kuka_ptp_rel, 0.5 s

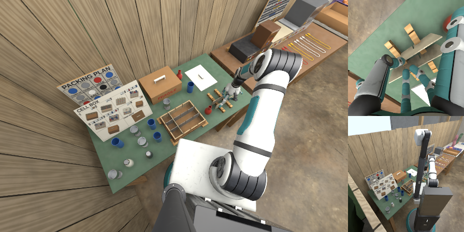R joints 6 60 84 0 37 -53, 655 -67 100, -1 0 -100, 69 73 0, 18, tips 0 -17 146, 113 -37 129, 10 14 147, -10 14 146, -111 -36 131. Torso joints 861. Base. Camera 4 200 965, 41 10 -90, 24 -97 0

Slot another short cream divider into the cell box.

PTP_REL {A1 0.11, A2 1.29, A3 -0.66, A4 0.00, A5 -0.63, A6 -0.11}
GRIP(18.1)
